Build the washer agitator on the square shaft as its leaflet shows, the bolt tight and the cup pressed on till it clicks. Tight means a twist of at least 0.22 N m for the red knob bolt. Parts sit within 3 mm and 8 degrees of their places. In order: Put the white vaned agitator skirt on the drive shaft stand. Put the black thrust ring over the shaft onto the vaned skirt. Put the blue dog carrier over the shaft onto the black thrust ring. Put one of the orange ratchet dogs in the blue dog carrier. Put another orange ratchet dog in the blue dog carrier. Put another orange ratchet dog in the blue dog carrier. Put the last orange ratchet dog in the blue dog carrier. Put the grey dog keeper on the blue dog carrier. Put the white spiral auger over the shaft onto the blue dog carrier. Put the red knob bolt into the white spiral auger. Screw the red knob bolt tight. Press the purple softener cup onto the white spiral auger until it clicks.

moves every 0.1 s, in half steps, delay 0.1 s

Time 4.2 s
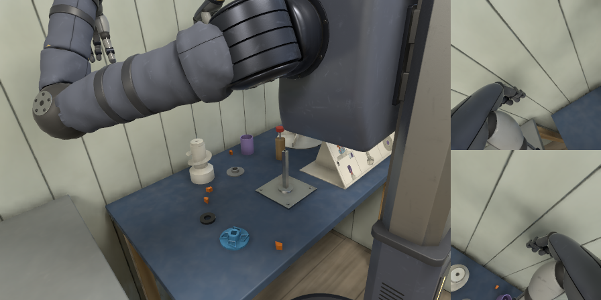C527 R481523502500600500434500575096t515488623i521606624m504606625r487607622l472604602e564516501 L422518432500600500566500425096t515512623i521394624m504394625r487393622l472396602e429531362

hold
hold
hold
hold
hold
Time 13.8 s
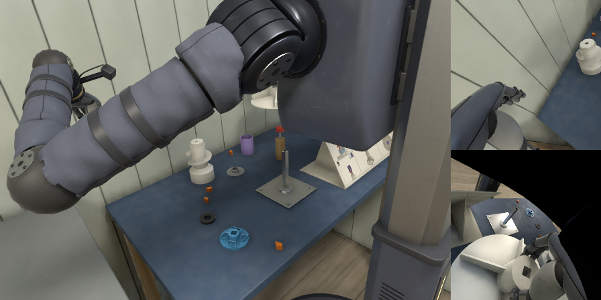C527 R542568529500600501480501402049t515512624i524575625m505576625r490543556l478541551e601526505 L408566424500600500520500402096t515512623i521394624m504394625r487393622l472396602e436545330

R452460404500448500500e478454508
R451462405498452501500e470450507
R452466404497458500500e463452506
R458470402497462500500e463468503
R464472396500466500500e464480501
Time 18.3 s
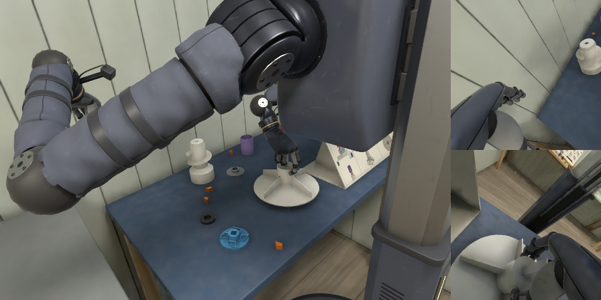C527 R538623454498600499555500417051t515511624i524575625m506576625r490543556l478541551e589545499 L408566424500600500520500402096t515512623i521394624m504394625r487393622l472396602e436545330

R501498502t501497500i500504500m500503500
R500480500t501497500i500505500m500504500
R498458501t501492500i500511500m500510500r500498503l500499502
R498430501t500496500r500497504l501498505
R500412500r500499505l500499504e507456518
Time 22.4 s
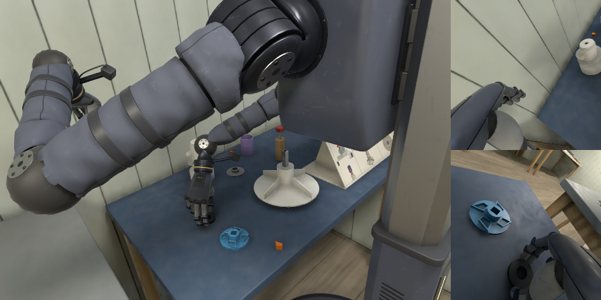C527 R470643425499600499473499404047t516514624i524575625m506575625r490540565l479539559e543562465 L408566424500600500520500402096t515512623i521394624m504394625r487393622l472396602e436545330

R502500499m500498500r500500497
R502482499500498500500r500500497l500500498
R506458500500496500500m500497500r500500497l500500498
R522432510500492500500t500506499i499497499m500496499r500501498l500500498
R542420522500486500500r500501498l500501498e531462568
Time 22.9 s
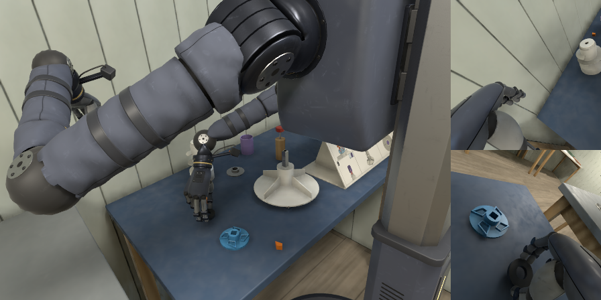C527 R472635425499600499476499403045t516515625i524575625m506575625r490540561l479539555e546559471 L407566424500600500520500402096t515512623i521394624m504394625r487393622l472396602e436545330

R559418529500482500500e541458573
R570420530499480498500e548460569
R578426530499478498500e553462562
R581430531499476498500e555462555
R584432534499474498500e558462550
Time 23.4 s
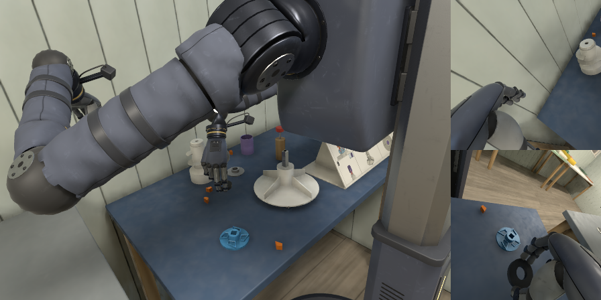C527 R490614433499600499494499400045t515515624i523575625m506575625r490541559l479540554e559548489 L408566424500600500520500402096t515512623i521394624m504394625r487393622l472396602e436545330

R585436538499474498500e560462546
R589442540499474498500
R592446540500474497500
R596448542500474497500
R597452543499476498500
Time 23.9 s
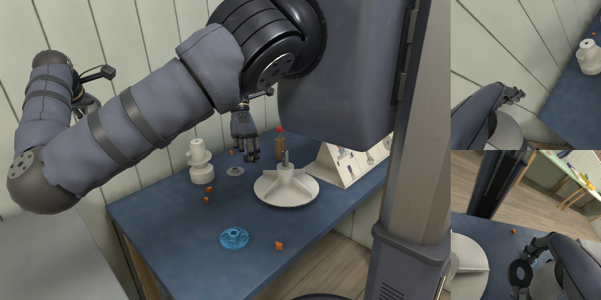C527 R514598444499600499518499402045t515515624i523575625m506575625r490541559l479540554e577539500 L408566424500600500520500402096t515512623i521394624m504394625r487393622l472396602e436545330

R600462543499478498500e583464524
R599476542500480497500e582468517
R582506535500482497500e568488505
R558530524499486498500e543502498
R529542512
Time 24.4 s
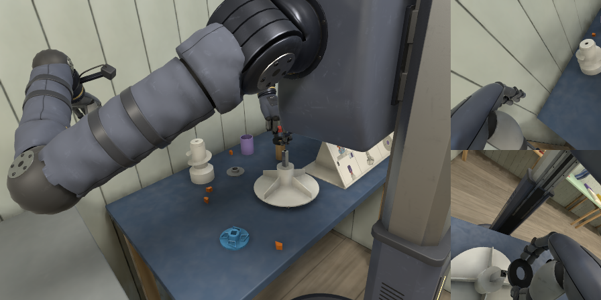C527 R536596453499600498534499406045t515515624i523575625m506575625r490541559l479540554e596534503 L408565424500600500520500402096t515512623i521394624m504394625r487393622l472396602e436545330

R508538503
R500522500
hold
R500500500502500499500
R502500499
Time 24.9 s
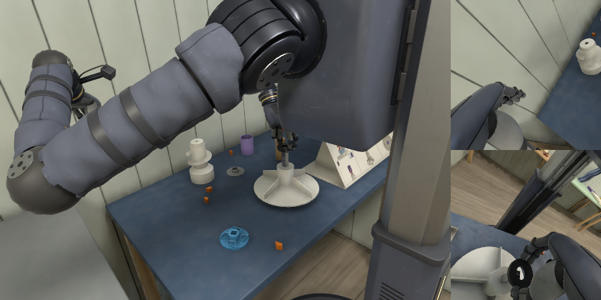C527 R537601454500600498535498406045t515515624i523575625m506575625r490541559l479540554e596536502 L408566424500600500520500402096t515512623i521394624m504394625r487393622l472396602e436545330

hold
R500502500
R501508502500500503500
R503514503501500504500
R503518503501500504500
R501518502
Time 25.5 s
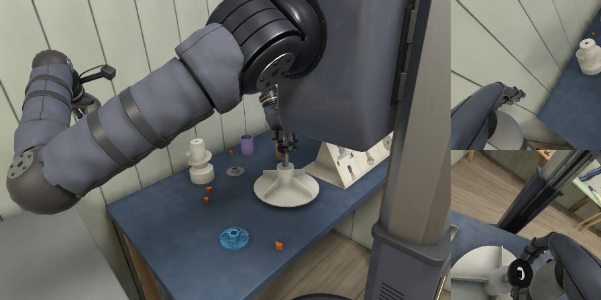C527 R537603454499600499535500406045t515515624i523575625m506575625r490541559l479540554e597537502 L408566424500600500520500402096t515512623i521394624m504394625r487393622l472396602e436545330

R500512500
hold
hold
hold
R502520499
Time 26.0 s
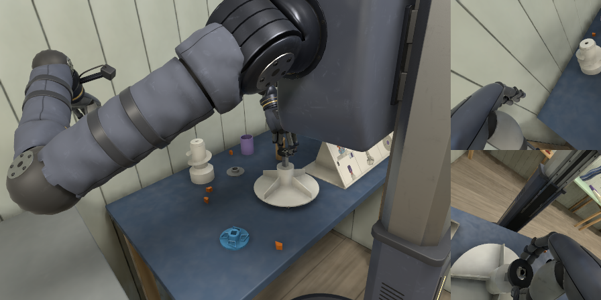C527 R537605454498600499535500406045t515515624i523575625m506575625r490541559l479540554e597538502 L408566424500600500520500402096t515512623i521394624m504394625r487393622l472396602e436545330

R502540499
R502548499
R502542499502500499500t500505500i500498500m500498500r500501500
R502532499t500502500i500499500m500499500r500501500
R502522499t500499500i500501500m500501500r500499500
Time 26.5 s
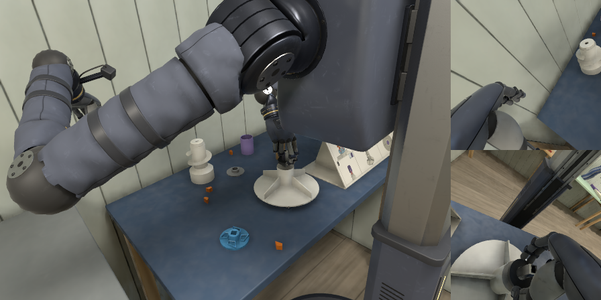C527 R538615454499600499535500406046t515515624i523575625m506575625r490541559l479540554e596543500 L408566424500600500520500402096t515512623i521394624m504394625r487393622l472396602e436545330

R500512500t500498500i500503500m500502500r500499500
R500500500t500497500i500504500m500504500
R500480500t500496500i500505500m500505500
R500458500t500496500i500506500m500507500r500500502l500500502e503476510
R500432500i500505500r500500504e506464513
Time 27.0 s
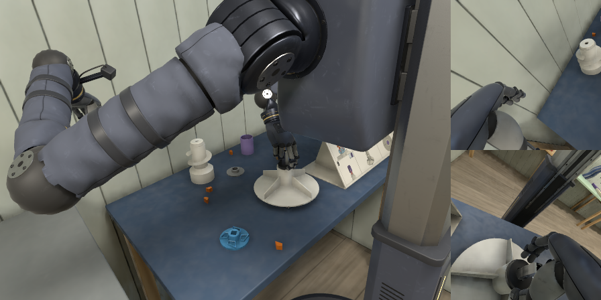C527 R538614454499600500535500406054t515511624i523580625m506580625r491540559l479540554e596541501 L408566424500600500520500402096t515512623i521394624m504394625r487393622l472396602e436545330

R499414498t500499500e506460513
R488416489r499500504l500500502
R473430471t500501500i500499500m500499500
R450460448m500499500l500500502
R435490430r500500502l501499503
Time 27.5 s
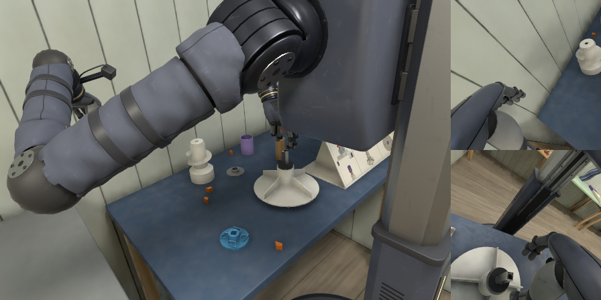C527 R534595450498600500535501406059t515510624i523583625m506583625r490540565l478540557e590535503 L408565424500600500520500402096t515512623i521394624m504394625r487393622l472396602e436545330

R427512420t501505500i500497501m500498500r501500500l501499501e399526481
R426522419t500503500i500498500m500498500r500500501l500499502e397526472
R433530421500500500500t500504500i500498500r500500499l500499500e405528465
R439538426i500499500m500498500r500500501l500500501
R439542426t500504500i500498500m500498500r500500499l500500499
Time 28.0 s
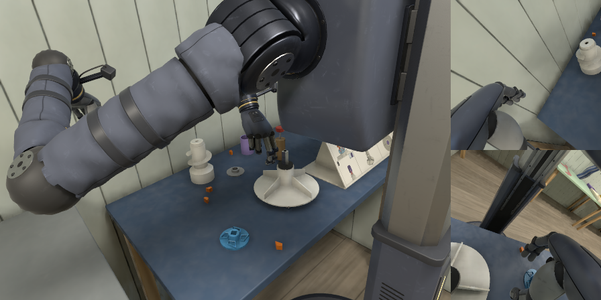C527 R515600429500600500535500406053t515513624i523580625m506581625r490540566l479539559e564543494 L408566424500600500520500402096t515512623i521394624m504394625r487393622l472396602e436545330

R440546423t500501500m500497500r500500501l500500501
R438552424t500504500i500498500r500500499l500500499
R438560427500500500500t500501500m500498500r500500501l500500501e429534432
R440568433t500504500i500498500m500498500r500500499l501500499e435532427
R442572441t500499500i501500500m500499500r500500501l501500501e454546421
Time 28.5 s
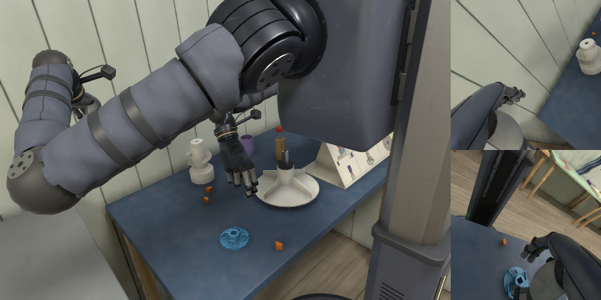C527 R499614409501600500535500406046t515517624i523578625m506578625r490540566l478539559e545552477 L408566424500600500520500402096t515512623i521394624m504394625r487393622l472396602e436545331

R458574457i500499500e482562423
R475572471t500499500e501564433
R492562488e512552453
R500548497e512532471
R503526503
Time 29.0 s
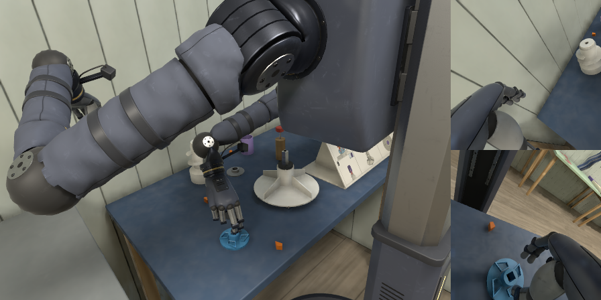C527 R491632400500600500535500406046t515517624i523577625m506577625r490540567l479539560e544566461 L408566424500600500520500402096t515512623i521394624m504394625r487393622l472396602e436545330

R501508502
hold
hold
R500512503
R501524504t500504500i500496500m500496500
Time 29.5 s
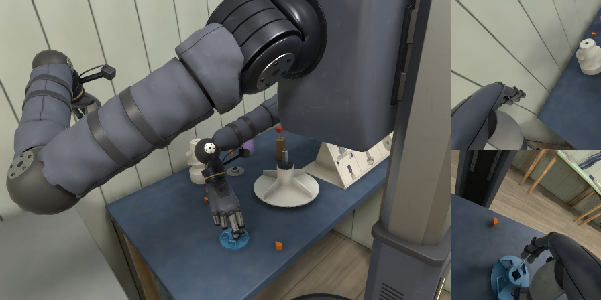C527 R491635401500600500535500406045t515517624i523577625m506577625r490540567l479539560e544566460 L408566424500600500520500402096t515512623i521394624m504394625r487393622l472396602e436545330

R503526503t500505500i500495500m500495500
R501522502t500505500i500495500m500495500
R501514502t500504500i500495500m500495500
Rt500504500i500495500m500495500
Rt500504500i500495500m500495500
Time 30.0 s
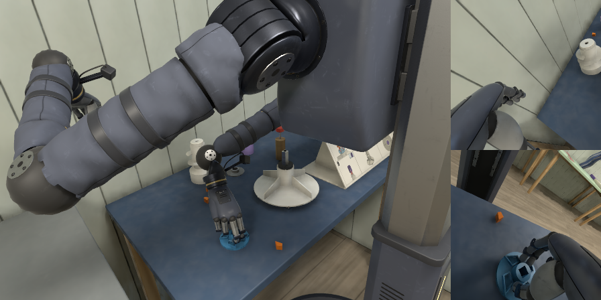C527 R492640401500600500535500406032t515523625i523570625m506570625r490540567l479539560e545568459 L408566424500600500520500402096t515512623i521394624m504394625r487393622l472396602e436545330

Rt500505500i500501500m500495500
Rt500500499m500495500
Rt500499500i500502500m500495500
Rt500505499i500497500m500499499r500500499l500500499
Rt501512498i500493499m500498499r500500497l500500498
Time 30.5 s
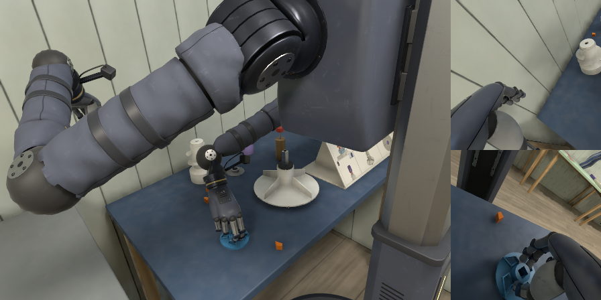C527 R492640401500600500535500406029t515523625i523570625m506564626r490540567l479539560e545568459 L408566424500600500520500402096t515512623i521394624m504394625r487393622l472396602e436545330

R500498500t501518496i499491498m500496498l500500497
R500480500r500500497
R501458502500502500500m500492497r500500497l501500497
R505434506500508500500r500500497
R512416511500512500500r500500497l501501498
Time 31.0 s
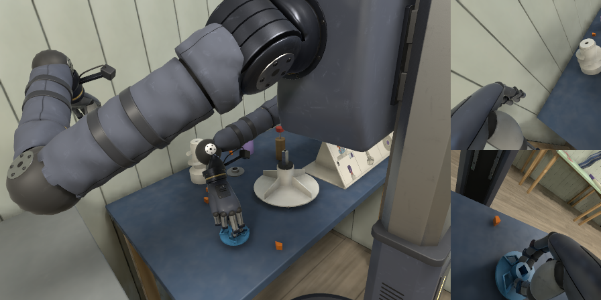C527 R492632402500600500533500406024t515527624i523567625m507566625r490540562l479539556e546566463 L408566424500600500520500402096t515512623i521394624m504394625r487393622l472396602e436545330

R519408523500516500500r500500497l500500498
R529408534500518500500e533468566
R538412544499520498500r500501497l500500498
R543418550499520498500
R551426557499520498500
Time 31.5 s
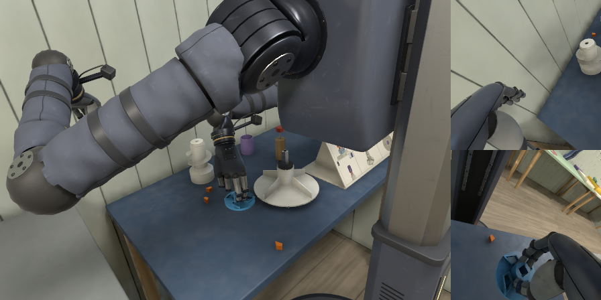C527 R500608411499600500517500401024t515527624i523567625m507566625r490541558l479539553e556558480 L408566424500600500520500402096t515512623i521394624m504394625r487393622l472396602e436545330

R555430561502522499500r499501498l500501499
R559438566502522499500
R563446567499522498500
R564454569499522498500r500502499l500501499
R565460571500522500500
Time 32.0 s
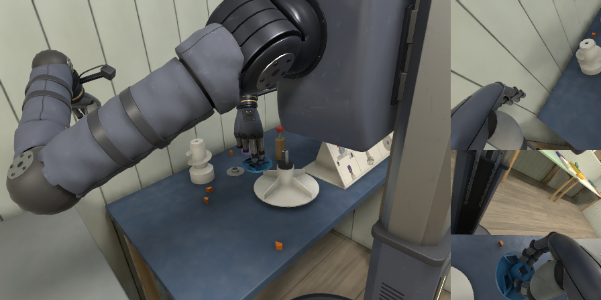C527 R517591431499600500494500400024t515527624i523567625m507566625r490542556l478541551e579551495 L408566424500600500520500402096t515512623i521394624m504394625r487393622l472396602e436545330

R566468575502522499500e607460530
R568478576500520497500e610456522
R568492576499518498500
R564510572499516498500
R549530555500514500500
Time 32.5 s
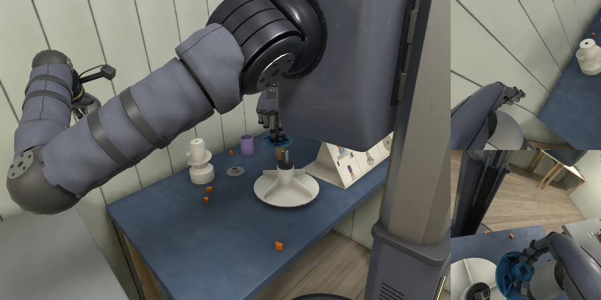C527 R533588449499600500478500402024t515527624i523567625m507566625r490543556l478541551e609541499 L408566424500600500520500402096t515512623i521394624m504394625r487393622l472396602e436545330

R531546537502510499500
R513548518
R502540506
R499522498500500500500
R499508498
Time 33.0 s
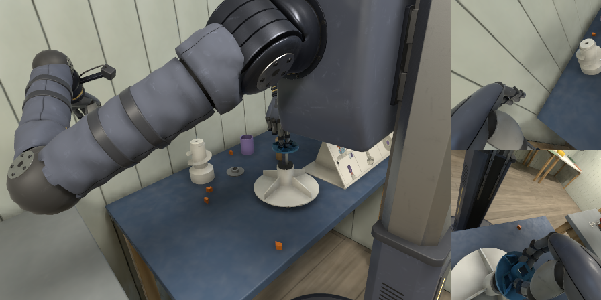C527 R537598454500600500474500404024t515527624i523567625m507566625r490543556l478541551e616542497 L408566424500600500520500402096t515512623i521394624m504394625r487393622l472396602e436545330

R500500500
hold
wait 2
R500502503498506501500
R501506504500510503500
R501512504500508503500
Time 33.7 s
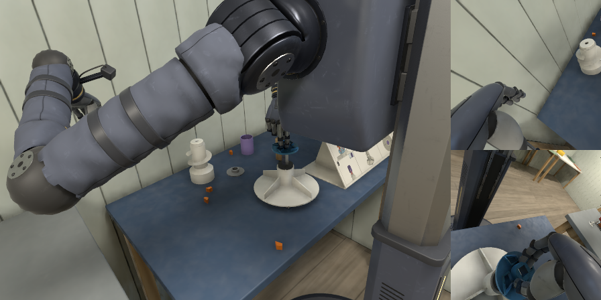C527 R537598454499600500471499404024t515527624i523567625m507566625r490543556l478541551e617542496 L408566424500600500520500402096t515512623i521394624m504394625r487393622l472396602e436545330

R501514504498504501500
R501516502
R502516499
R500512500
hold
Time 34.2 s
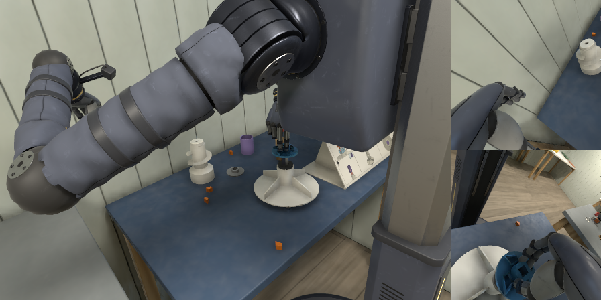C527 R537602455498600499468499405024t515527624i523567625m507566625r490543556l478541551e618543496 L408566424500600500520500402096t515512623i521394624m504394625r487393622l472396602e436545330

hold
hold
Lm500501500
Li498500500m500515500r500508501l500501501
Li496500500m500547485r500538496l502520507
Li495500500m501556465r502563471l505552499
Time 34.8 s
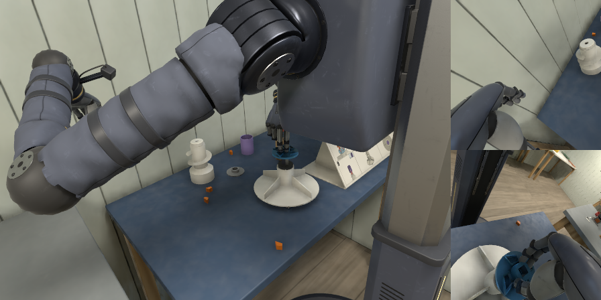C527 R537603455498600499468499405024t515527624i523567625m507566625r490543556l478541551e618543496 L408566424500600500520500402093t515512623i519394624m504412624r487405623l472400604e436545330

Li496500500m502544453r502555450l507563472
Lm502519463r502529451l505543453
Lr501506474l502516460
Ll500500483
Rt500513497i500494499m499491497 Lr501500498l501500497
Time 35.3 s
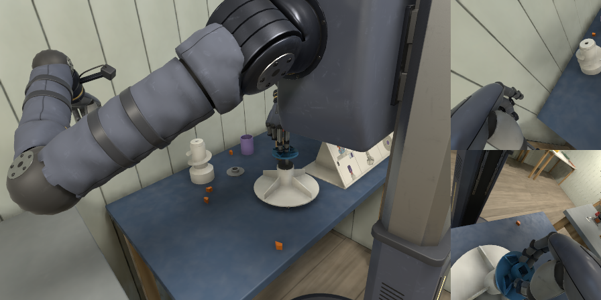C527 R537603455498600499468499405024t515527624i523567625m507566625r490543556l478541551e618543496 L408566424500600500520500402072t515512623i515395624m506456575r490460570l478462563e436545330

R500508500 L510510505500508500500t500498501i500501501m500500499r500500498l501500498
R501526502 L526528512500520500500
R501538502 L547544518500534500500t500495501i500504501r500500497l500499497
R501538502 L562554523500546500500t500496501
R501532502t500506498i499497499m500495498 L567556527500554500500t500485503i500512503m500500498r500500497l500500498
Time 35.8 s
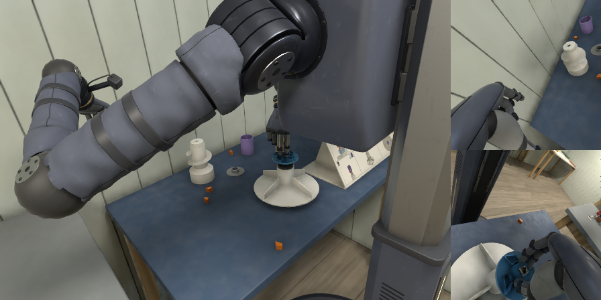C527 R537609455498600499468499405024t515528624i524567625m506566625r490543556l478541551e618546495 L416574427500600500497500400065t515509624i515401626m506456574r490460566l479461560e437549332

R500524500t501500500i499500500m500499500 L569554528500556500500t500495501i500502500m500501500r500499500
R502514499t500498500i500501500m500501500 L566548528500558500500t500498500i500499499m500500501
Rt500497500i500503500m500503500 L565544526500558500500m500500501r500500501
R500490500t500497500i500504500m500504500 L563542525500556500500t500495499i500502498
R500470500t500493500i500509500m500508500r500499502l500499501 L562542523500556500500t499494499l500500501
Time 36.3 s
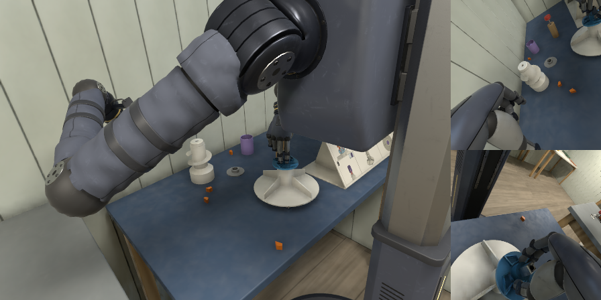C527 R537612455498600499468499405030t515524624i524570625m506569626r490543556l478541551e617547494 L434587435499600500447500415055t515502625i515407627m506456574r490460566l479461559e439556342

R500444500500504500500t500492500m500508500r500496504l501497503 L559542523500558500500t499491499i499501498
R497422500500508500500t500494500r500499505l500498505e509464513 L556544523499558498500t500494500i500502500m500500499r500500499l500499500
R493414516500516500500r500499503 L555546521500556500500t501483499i501515500m500500497r500500497l501499498
R488416544500530500500r500501505l500500503 L555548521502556499500t500496500i500504500m500500501r500499500l501500500
R483428567500542500500 L554550520500556500500t500497500i500508499m500500501r500500501
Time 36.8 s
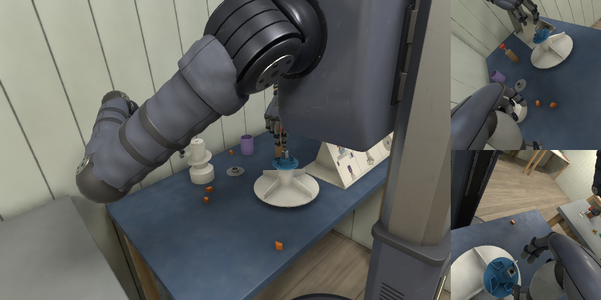C527 R536592459498600500456499410045t515517624i524577625m506577626r490541561l478539556e621538497 L449599441500600500411500454032t515485624i516419626m506456573r490460565l479460558e443560357

R481444582499550498500l501500502 L552554521500558500500t499500500i499502499
R476456592499554498500r500500502 L552558521500558500500t500491499i500512499m500500499r500500499l500500499
R471462596500556500500l500500502 L552562521500556500500t500499500i500502500m500500501r499500500l499500500
R471466596500558500500 L548570517500556500500t500496500i500505500m500500501r500499500
R473468594502558499500r500499501l500500502 L543578513500556500500t500497500i500504500m500500501r500500501l500500501
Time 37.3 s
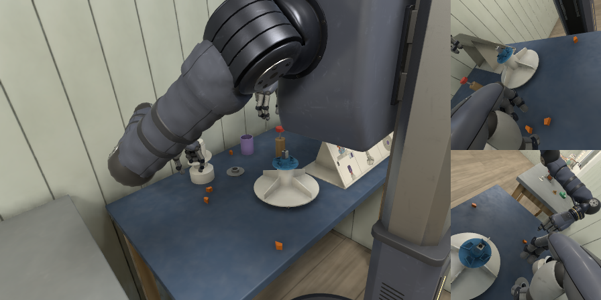C527 R529580483499600500418499442045t515517624i524577625m506577626r490541565l478539559e626531497 L463615447500600500400500505028t515484624i515424625m506457575r490460566l478461559e450563375

R474470593502558499500 L532582510500550500500t500496500i500504500
R473470594500558500500e495484507 L518578506501542502500t500496500i500504500
R472470597500556500500e485484510 L508566503501528502500t500496500i500503500
R470470597502554499500 L504552502t500498500i500501500
R471470596502552499500 L502534499t501491498i501509498m500500498r500500498l500500498
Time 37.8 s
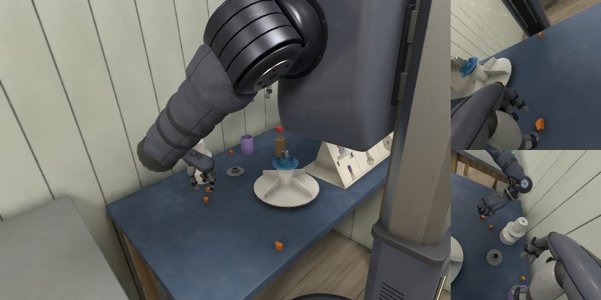C527 R521572508500600500400500491045t515517624i524577625m506577626r490540566l479539560e623528499 L468634448500600500407500536019t515478624i515429625m506457575r490460566l479461560e458565388

R474470596503550500500 Lt500498500i500501500m500500499r500500499l500500499
R479470583501540502500 L500502500t500494499i500506499m500500499
R485476565500528500500 Lt499503501i499496501m500500501r500500501l500500501
R491484542502518499500 Lt500495499i500505499m500500499r500500499l501500500
R494494518 Lt500503501i500497501m500500501r500500501l500500501
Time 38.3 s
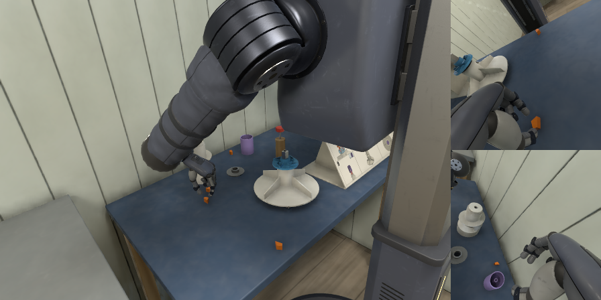C527 R516566528500600499403500523045t515517624i524577625m506577626r490540566l479539560e615527502 L468636448500600500407500536014t515474624i515433625m506457574r490460566l479461559e459565388

Li500498501
Lr500500501
Li499499500
L500506500
L500518500
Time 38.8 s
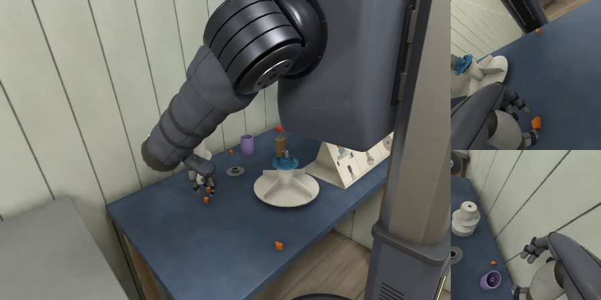C527 R516565529500600500403500524045t515517624i524577625m506577626r490540566l479539560e615527502 L468637448500600500407500536017t515476625i515431625m506457574r490460566l478461560e459565388

L501524502t500494500i500505500
L503524500
L500516500t500494500i500505500
L500508500t500495500i501506500
Lt500497499i500504499r500500499l501500499
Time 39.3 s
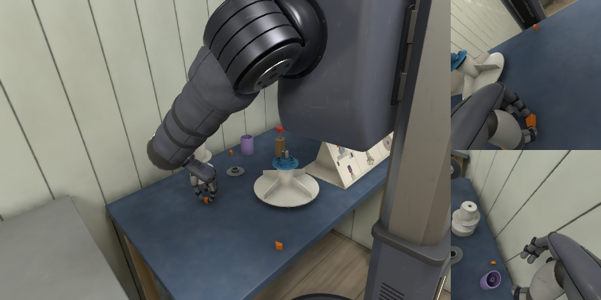C527 R516565529500600500403500524045t515517624i524577625m506577626r490540566l479539560e615527502 L468642448500600500407500536007t515469625i515436626m506457574r490460566l478461560e462566390

Lt500494498i501506498m500500497r500500497l501500497
Lt500498499i500502499m500499500r500500499l501500500
Lt500495499i500504499m500500498r500500499l500500499
Lm500500497r500499498l500499498
Lr500500497l500500497
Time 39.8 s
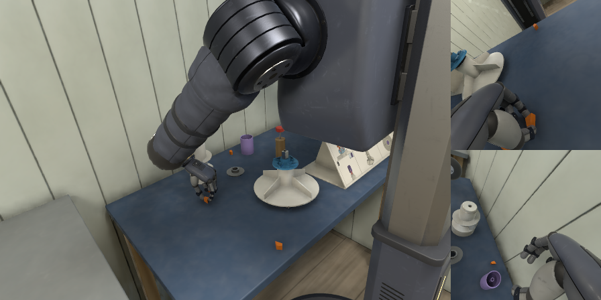C527 R516565529500600500403500524045t515517624i524577625m506577626r490540566l479539560e615527502 L468642448500600500407500536004t515467624i515439625m506456572r490460564l479461558e462566390

Li501505499m500500497r500500497
L502488499500498500500m500500497r500500497l500499498
L502468499m500500497
L512446498500490500500r500499498
L530428498500480500500l500500499
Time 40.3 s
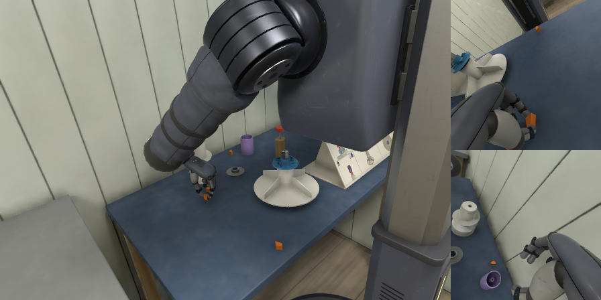C527 R516565529500600500403500524045t515517624i524577625m506577626r490540566l479539560e615527502 L469635448499600500406499533004t515467624i516439625m507456567r490459560l478459555e459566386

L553420497499470498500e476508450
L568422497499464498500
L578428496500460500500
L587434500500458500500
L591438502500454497500
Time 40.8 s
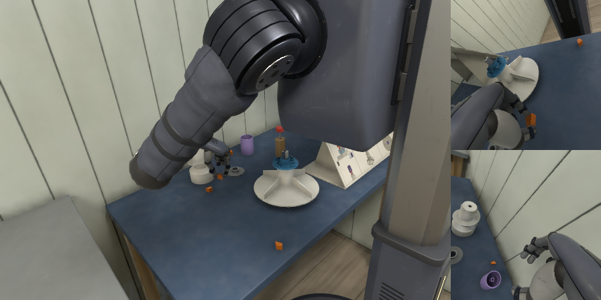C527 R516565529500600500403500524045t515517624i524577625m506577626r490540566l479539560e615527502 L487615448499600500400499501004t515467624i516439625m507456567r490459559l478460554e456570374

L592442503500452497500
L593444502499452498500
L595448503500454500500
L598454504500454500500
L599458502499456498500
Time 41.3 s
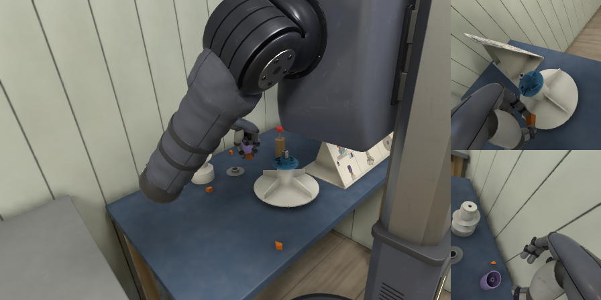C527 R516565529500600500403500524045t515517624i524577625m506577626r490540566l479539560e615527502 L515600449499600500411499455004t515467624i516439625m507456567r490459559l478460554e462576372

L602464500500458497500
L605474497502460499500
L597494494500464500500
L577522495500470500500
L548546498500480500500
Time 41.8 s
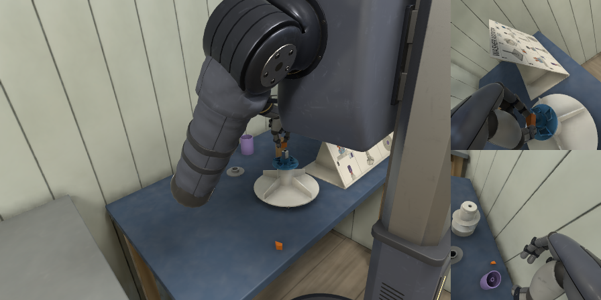C527 R516565529500600500403500524045t515517624i524577625m506577626r490540566l479539560e615527502 L538598449500600500428500431004t515467624i516439625m507456567r490459559l478460554e477583375

L521558500
L504556502
L498548501
L500532500
hold
